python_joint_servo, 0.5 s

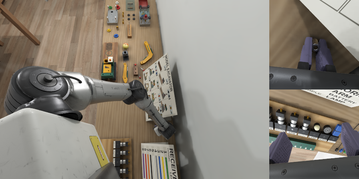R joints -57 2 0 142 0 -86 1, 60 -240 210, -2 -1 -100, 2 -100 1, 94. L joints 40 4 -102 60 45 -71 -11, 366 21 21, -1 24 -97, 100 5 0, 12. Torso joints 615. Base. Head 61 69. Camera 187 49 938, 18 31 -93, 87 -49 0
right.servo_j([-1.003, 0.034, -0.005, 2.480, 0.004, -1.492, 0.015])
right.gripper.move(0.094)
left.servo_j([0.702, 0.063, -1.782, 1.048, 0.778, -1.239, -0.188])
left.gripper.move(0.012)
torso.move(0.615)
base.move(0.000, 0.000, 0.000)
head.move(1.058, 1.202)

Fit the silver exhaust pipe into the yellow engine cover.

right.servo_j([-1.004, 0.034, -0.006, 2.485, 0.004, -1.496, 0.015])
left.servo_j([0.740, 0.106, -1.801, 1.167, 0.793, -1.286, -0.134])
left.gripper.move(0.000)
torso.move(0.613)
head.move(1.055, 1.201)
